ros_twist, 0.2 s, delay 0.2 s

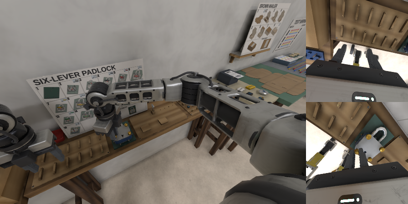R 442 -8 73, 0 0 -100, 82 -57 0, 14. L 412 207 92, 0 0 -100, 6 -100 0, 61. Base. Camera 117 -36 489, 70 -32 -64, -42 -91 0

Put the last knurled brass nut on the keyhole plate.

right_twist: {linear: {x: 0.000, y: 0.000, z: 0.000}, angular: {x: 0.00, y: 0.00, z: 0.00}}
right_gripper: {position: 0.000}
left_twist: {linear: {x: 0.000, y: 0.000, z: 0.000}, angular: {x: 0.00, y: 0.00, z: 0.00}}
left_gripper: {position: 0.061}
cmd_vel: {linear: {x: 0.000, y: 0.000}, angular: {z: 0.00}}
